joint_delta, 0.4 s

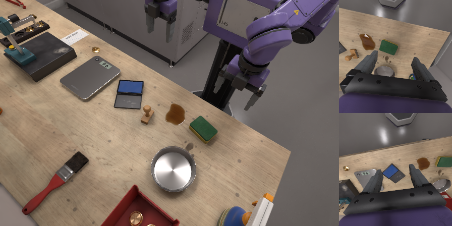R joints 162 17 26 96 3 -89 54, 480 -174 239, 1 0 -100, -1 100 0, 73. L joints 153 -1 13 80 20 -87 39, 549 161 213, 0 0 -100, 0 100 0, 94. Torso joints 730. Camera 959 185 647, -47 -27 -84, -59 81 7

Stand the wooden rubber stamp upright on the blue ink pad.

R351422526355445589432489 L501500500500500500500500
